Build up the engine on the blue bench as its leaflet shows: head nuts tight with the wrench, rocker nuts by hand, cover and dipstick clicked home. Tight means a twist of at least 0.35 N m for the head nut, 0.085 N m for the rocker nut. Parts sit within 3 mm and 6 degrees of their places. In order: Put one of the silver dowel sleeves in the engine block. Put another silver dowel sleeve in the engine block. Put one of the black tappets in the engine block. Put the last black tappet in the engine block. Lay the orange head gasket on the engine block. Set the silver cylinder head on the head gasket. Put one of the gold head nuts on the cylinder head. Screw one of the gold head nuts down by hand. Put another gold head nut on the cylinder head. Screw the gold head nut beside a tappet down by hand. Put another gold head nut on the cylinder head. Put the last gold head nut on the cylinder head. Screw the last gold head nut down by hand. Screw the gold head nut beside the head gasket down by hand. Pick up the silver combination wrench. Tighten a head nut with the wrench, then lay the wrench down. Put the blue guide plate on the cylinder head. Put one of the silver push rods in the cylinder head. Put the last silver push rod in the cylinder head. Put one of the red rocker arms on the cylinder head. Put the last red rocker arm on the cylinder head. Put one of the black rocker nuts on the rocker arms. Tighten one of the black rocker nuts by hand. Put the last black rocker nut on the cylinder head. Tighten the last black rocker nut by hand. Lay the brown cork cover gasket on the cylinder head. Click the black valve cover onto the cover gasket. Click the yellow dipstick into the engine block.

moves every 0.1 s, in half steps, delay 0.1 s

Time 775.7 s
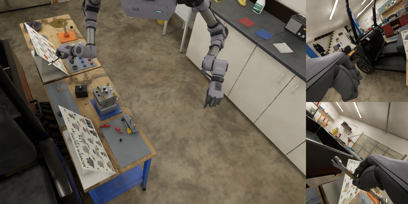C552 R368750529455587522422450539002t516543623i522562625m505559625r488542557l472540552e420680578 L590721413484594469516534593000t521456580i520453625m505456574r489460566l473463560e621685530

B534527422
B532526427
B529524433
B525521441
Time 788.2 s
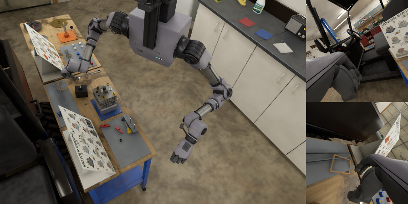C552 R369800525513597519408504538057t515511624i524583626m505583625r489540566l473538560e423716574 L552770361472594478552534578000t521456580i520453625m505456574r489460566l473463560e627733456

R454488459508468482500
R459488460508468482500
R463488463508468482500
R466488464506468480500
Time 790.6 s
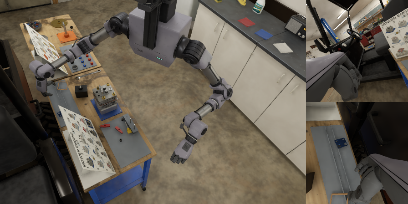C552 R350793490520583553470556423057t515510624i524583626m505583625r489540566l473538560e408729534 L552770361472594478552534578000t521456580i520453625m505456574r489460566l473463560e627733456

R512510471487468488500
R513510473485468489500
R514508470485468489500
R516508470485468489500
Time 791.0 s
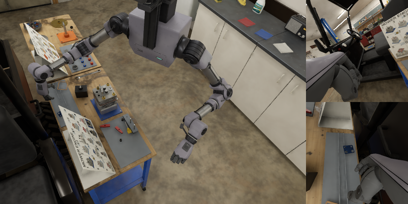C552 R352796484516586549494550414057t515510624i524583626m505583625r489540566l473538560e408730529 L552770361472594478552534578000t521456580i520453625m505456574r489460566l473463560e627733456

R518510468483468489500
R520512469481470490500
R520512469481470490500
R522510467482470492500
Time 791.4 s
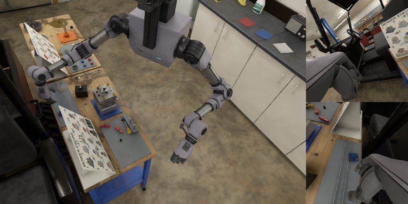C552 R356798477512590541518539410057t515510624i524583626m505583625r489540566l473538560e408731524 L552770361472594478552534578000t521456580i520453625m505456574r489460566l473463560e627733456

R523510466480470492500
R525512466478468492500
R526512468478470492500
R527510466478470492500
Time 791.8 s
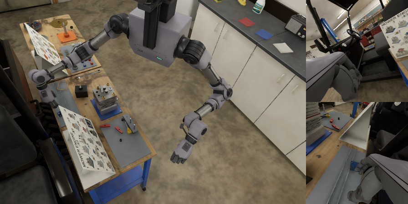C552 R360800470509595530540524411057t515510624i524583626m505583625r489540566l473538560e408732520 L552770361472594478552534578000t521456580i520453625m505456574r489460566l473463560e627733456

R529510463478472492500
R529510463476472493500
R528510467478476494500
R527510472481480496500
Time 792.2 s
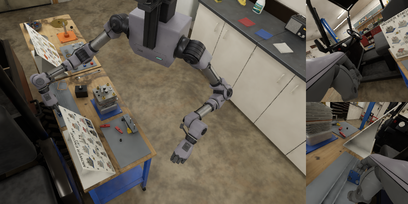C552 R366803462509598516558508419057t515510624i524583626m505583625r489540566l473538560e409733515 L552770361472594478552534578000t521456580i520453625m505456574r489460566l473463560e627733456

R522508477485484495500
R515504485489488496500
R506500491
hold
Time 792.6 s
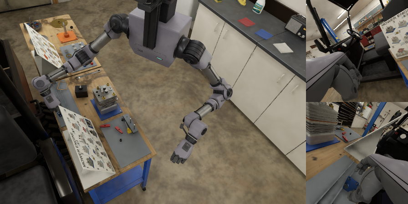C552 R370804457511599507566499425057t515510624i524583626m505583625r489540566l473538560e410733512 L552769361472594478552534578000t521456580i520453625m505456574r489460566l473463560e627733456

hold
hold
R498504500t500502500m500499500
R498510500t501507500i500498500m500497500r500500499l500500499
R498518498t500502500i500499500m500499500r500500501l500500499
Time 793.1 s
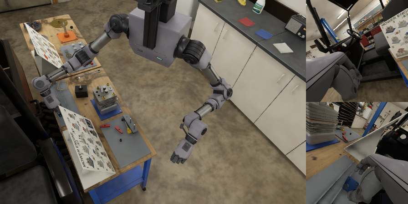C552 R370804457511599507566498425056t515511624i524583626m505583625r489540566l473538560e410733511 L552770361472594478552534578000t521456580i520453625m505456574r489460566l473463560e627733456

R498524498500502498500i500499500m500499500l500500501
R497526497r500500501l500500501
R495524497
R498518498498500500500t500499500
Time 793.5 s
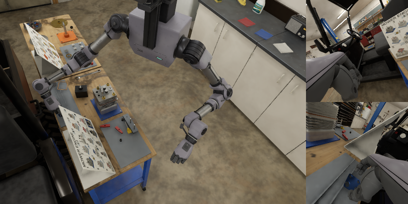C552 R370809457512599507566497424053t515513624i524582626m505581625r489540567l473538560e410732506 L552770361472594478552534578000t521456580i520453625m505456574r489460566l473463560e627733456

R498512500
R500508500
R500506500
R500504500
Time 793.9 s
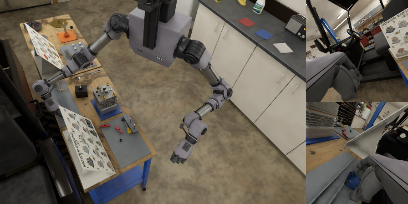C552 R369812457512599506565497424054t515513624i524582626m505581625r489540567l473538560e410731503 L552770361472594478552534578000t521456580i520453625m505456574r489460566l473463560e627733456

R500506500
R500508500
R500508498
hold
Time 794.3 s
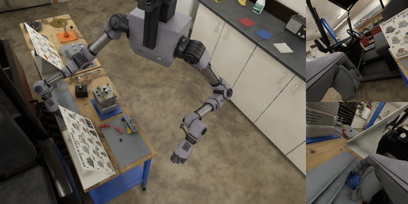C552 R369813457512599506565497424054t515513624i524582626m505581625r489540567l473538560e410731501 L552770361472594478552534578000t521456580i520453625m505456574r489460566l473463560e627733456

R500504500
hold
hold
R500504502498502502500t499502500i500498500m500498500
R503502503495502503500t499505500i500495500m500495500
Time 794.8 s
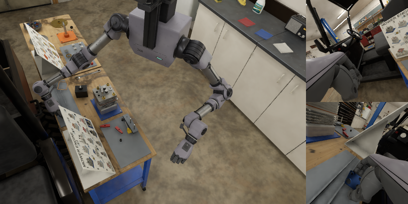C552 R369813456511599506565497424053t516513624i524582626m505581625r489540567l473538560e409730500 L552770361472594478552534578000t521456580i520453625m505456574r489460566l473463560e627733456

R505502503495500503500
Rt500505500i500495500m500495500
Ri499494500m500495500 L500498500
R502502500t500504500i499494500m500495500
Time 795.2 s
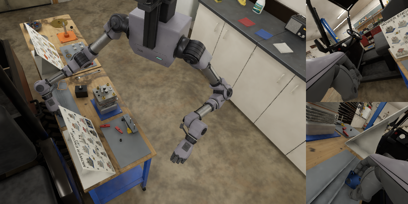C552 R369813457509600504565497424045t515516624i523576626m505576625r489540567l473538560e410733505 L552770361472594478552534578000t521456580i520453625m505456574r489460566l473463560e627733456

Rt500504500i499494499m500495500
Rt500499500i500498499m500495500
Rt500503500i500497500m500499500r500500499l500500499
Rt501509499i500496499m500498499r500500497l500500498
Rt501511499l500500497
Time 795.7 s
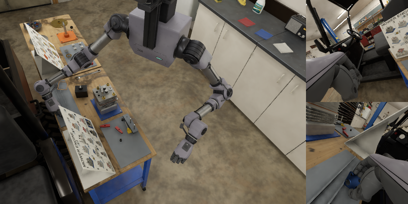C552 R369813456509600503565497424040t515516624i523572626m505571626r489540566l473538559e410732505 L552769361472594478552534578000t521456580i520453625m505456574r489460566l473463560e627733456

Ri500495499m500496499r500500497
Ri500494499r500500497l500500498
Rm500496499r500500497l500500498
Rt500507499i500496499m500497499
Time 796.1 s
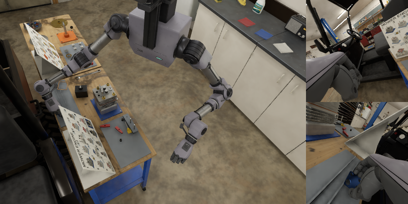C552 R369813457509600503565497424039t515517624i523571625m505571625r489540562l473538556e410732505 L552769361472594478552534578000t521456580i520453625m505456574r489460566l473463560e627733456

Rt500502500i500499500m500499500r500500501l500500501
Rt500499500i500501500m500501500r500500502
Ri500501500
Rt500499500i500501500m500501500
Rt500499500i500501500m500501500
Rt500496500i500503500m500504500
Rt500494500i501507500m500508500r500500501l500500501
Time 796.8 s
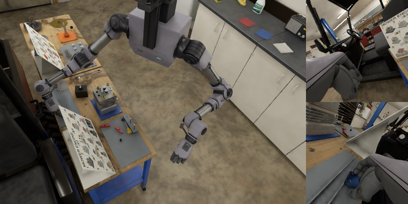C552 R369813456509600503565496424042t515516624i523573625m505573625r489540563l473538557e410732505 L552769361472594478552534578000t521456580i520453625m505456574r489460566l473463560e627733456

Rt500493500r500500502l500500502
Rt500493500m500504500r500500503
hold
Rl500500501
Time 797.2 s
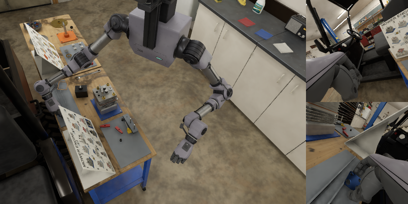C552 R369813456509600503565496424053t515512624i523580625m505580625r489540565l473538559e410732505 L552769361472594478552534578000t521456580i520453625m505456574r489460566l473463560e627733456

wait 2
R503504503
R503508503
R503508505t501499500
hold
R505508505t500499501
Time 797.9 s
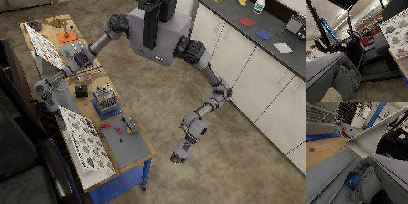C552 R369813456509600504565497424055t515510624i524580625m505580625r489540566l473538560e411733505 L552769361472594478552534578000t521456580i520453625m505456574r489460566l473463560e627733456

hold
hold
R501506504496504501500t500503500i500498500m500498500
R498504502493504504500
R499504504493504504500t499508499i500496500m500496499r500501498l500500498
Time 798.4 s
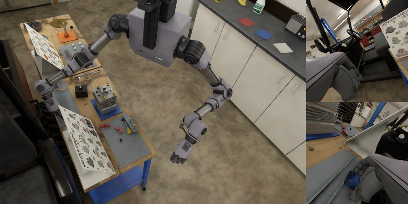C552 R369813456507600503564497423052t516512625i523579625m505580625r489540566l473538560e411733506 L552769361472594478552534578000t521456580i520453625m505456574r489460566l473463560e627733456

R500506502t499509499i500495500m500495499r500500497
Rt499509499r500500497l500500497
R503508497t499500500i500502500m500502500r500500502l500500501
Rt499498501r500500503l500500502
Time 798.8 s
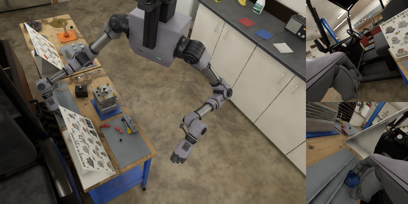C552 R368813457506600500563497423042t516518624i523575625m505575624r489540563l473538557e411734509 L552769361472594478552534578000t521456580i520453625m505456574r489460566l473463560e627733456

Rt498497501m500503501
hold
hold
R505502503t497496500i500501500m500501500
R505494503t496493500i500504500m500504500
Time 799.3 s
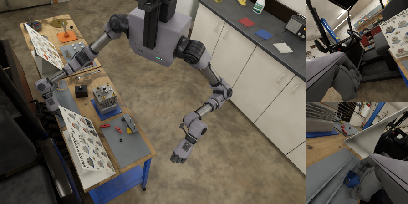C552 R368813456506600501563497423047t517516624i523578625m505578625r489540566l473538559e411734509 L552769361472594478552534578000t521456580i520453625m505456574r489460566l473463560e627733456

R502484502t497492500
R500474500t499496500
R500476500t501500500
R500484500t502502500
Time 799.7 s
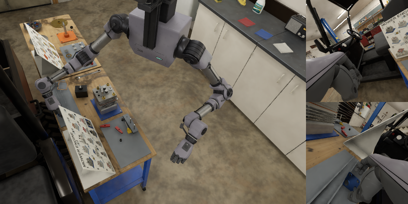C552 R368810457506600500563496423057t513509624i524582625m505582625r489540566l473538559e411734512 L552769361472594478552534578000t521456580i520453625m505456574r489460566l473463560e628733456

hold
hold
hold
hold
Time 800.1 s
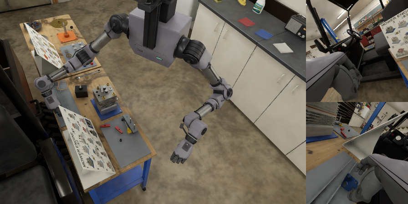C552 R368808457506600500563496423056t515511624i524582625m505582625r489540566l473538559e411734514 L552769361472594478552534578000t521456580i520453625m505456574r489460566l473463560e628733456

Rt500498500i500504501m500495498
Rt500491501i501511502m500482489
Rt500483500i502518500m500468472
Rt500480498i501516498m500468458
Ri501511498m500483464
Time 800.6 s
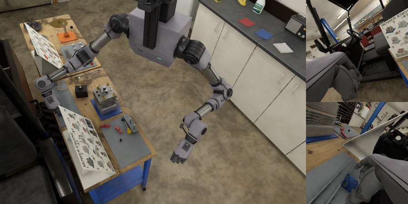C552 R368808457506600500563496423062t515498625i525597627m505555606r489540566l473538559e411734514 L552769361472594478552534578000t521456580i520453625m505456574r489460566l473463560e627733456

Rm500494478
hold
Rm500499496
hold
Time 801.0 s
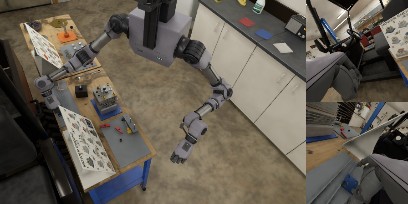C552 R368808457506600500563496423071t515488623i526605625m505544575r489540566l473538559e411734514 L552769361472594478552534578000t521456580i520453625m505456574r489460566l473463560e627733456

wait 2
R500502502500498500500t500508501i499495501
R500504502500496502500t500511502i499492501
R500506500501494504500t500513501i499489500
R502508500499494504500t500512497i499490500
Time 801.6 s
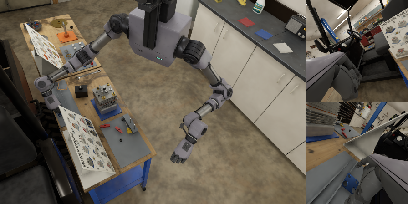C552 R368809457506600500565496424059t515496624i525598626m505544574r489540566l473538559e411734513 L552769361472594478552534578000t521456580i520453625m505456574r489460566l473463560e627733456

R502508500499494504500t500512491i499490495
R500508502501494504500t500511487i499490491
R500508500501494504500t500507489i499490487
R500508498499494504500i500496493
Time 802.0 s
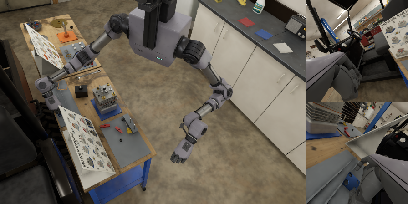C552 R369810457503600500568498427036t515512614i524583619m505544574r489540566l473538559e412735512 L552769361472594478552534578000t521456580i520453625m505456574r489460566l473463560e627733456

R500508500499494504500t500502496i500496493
Rt501504499i500496500r500500499
R500502500t500501499i500499499r500499500
Rt500500499i500500498r500500501
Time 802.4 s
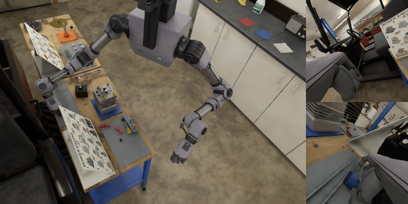C552 R368812457501600500571499429029t516516609i524577612m505544574r489540566l473538559e412735511 L552769361472594478552534578000t521456580i520453625m505456574r489460566l473463560e627733456

Rr500500501
hold
Rt500498502i500502502
R500502500500504500500i500502503
R500506500500510500500t500498502
R500508500500516498500t500499501
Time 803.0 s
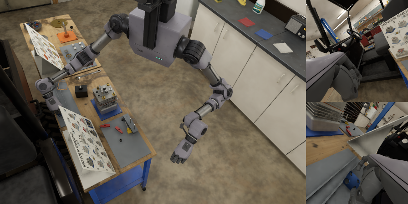C552 R368812457501600500569499428032t515514610i524579612m505544574r489540567l473538559e412735511 L552769361472594478552534578000t521456580i520453625m505456574r489460566l473463560e627733456

R498510500498520498500
R496510499498522498500
R498510500498522498500
R498506500498516498500
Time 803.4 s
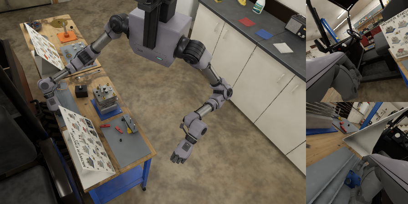C552 R368814456502600498558498419033t515513611i524579612m505544574r489540567l473538559e413736514 L552769361472594478552534578000t521456580i520453625m505456574r489460566l473463560e627733456

R498504500498510498500
R498504500
R500504500500502500500
R500506500
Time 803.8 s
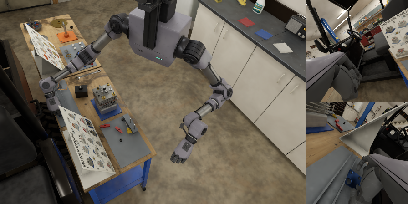C552 R368815457503600497553496415033t515513611i524579612m505544574r489540567l473538559e413736516 L552769361472594478552534578000t521456580i520453625m505456574r489460566l473463560e627733456

R500508500
R500508500
R502508500
R502506500
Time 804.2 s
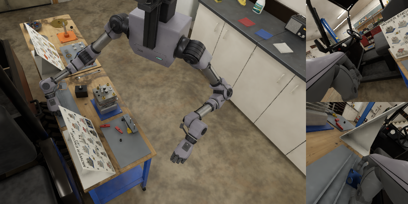C552 R368816457502600497553496415033t515513611i524579612m505544574r489540567l473538559e414736515 L552769361472594478552534578000t521456580i520453625m505456574r489460566l473463560e627733456

R500506500
hold
R502504500
hold
Rt499499502
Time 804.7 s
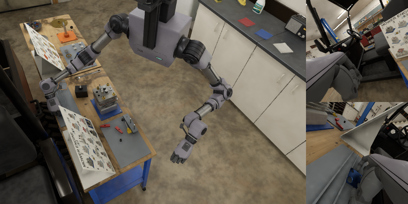C552 R368817457502600498552497415033t516514610i524579612m505544574r489540567l473538559e414736515 L552769361472594478552534578000t521456580i520453625m505456574r489460566l473463560e627733456

Rt499502499i500498498
R502504500498500498500t499505498i499495497
R502506500495500497500
R502506500t500504499i500496499
R502506500498500498500t500505500i499495500
Rt500506501i500499500
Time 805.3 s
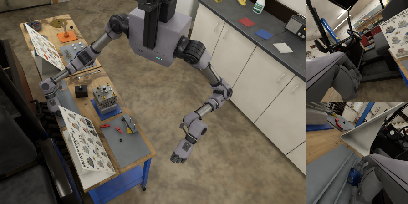C552 R368817456503600496552495415026t515518608i523575610m505544574r489540567l473538559e413736514 L552769361472594478552534578000t521456580i520453625m505456574r489460566l473463560e627733456

Rt500503500i500498499r500500499
R504506499t500504500i500496498m500500497r500500497l500500498
R504506499
Rt500504500m500500497r500500497l500500497
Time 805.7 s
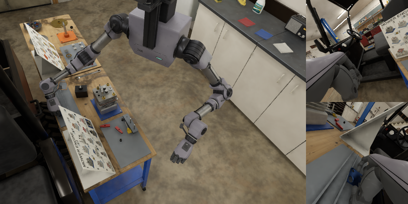C552 R368817457503600496552495415024t515519607i523574609m505544573r489540565l473538558e413736514 L552769361472594478552534578000t521456580i520453625m505456574r489460566l473463560e627733456

Rt500505500m500500497r500500497
Rm500500497r500500497l500500498
Rm500500497r500500497l500500498
hold
Rm500500497r500501498l500501498
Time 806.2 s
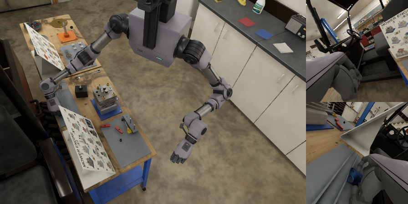C552 R368817457503600496552495415024t515519607i523574609m505544568r489540560l473538555e413736514 L552769361472594478552534578000t521456580i520453625m505456574r489460566l473463560e627733456

hold
hold
R504502499m500501498r500501498l500501499
R504496499
R502492500
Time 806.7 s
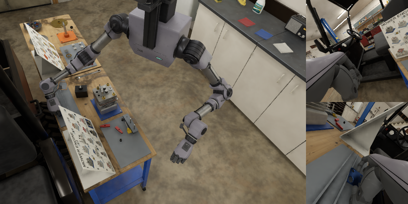C552 R368817456503600496552495415024t515519608i523573609m505545565r488541558l473539553e413736514 L552769361472594478552534578000t521456580i520453625m505456574r489460566l473463560e627733456

R500486500
R500482500
R500480500
R500484502
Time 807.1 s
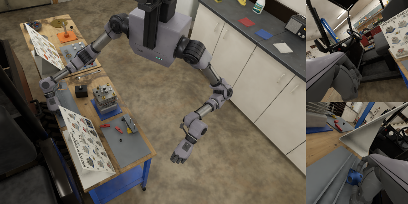C552 R368814456504600495552494415023t515520608i523573609m505545564r488542557l472539553e413736516 L552769361472594478552534578000t521456580i520453625m505456574r489460566l473463560e628733456

R500486500
hold
hold
hold
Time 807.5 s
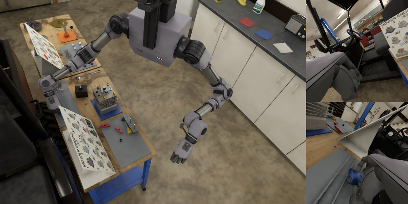C552 R368812456504600495552494415023t515521608i523573609m505545564r488542557l472539553e413736519 L552769361472594478552534578000t521456580i520453625m505456574r489460566l473463560e628733456

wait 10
R500486502
R502470502
R500452502500504500500
R500446502500508500500
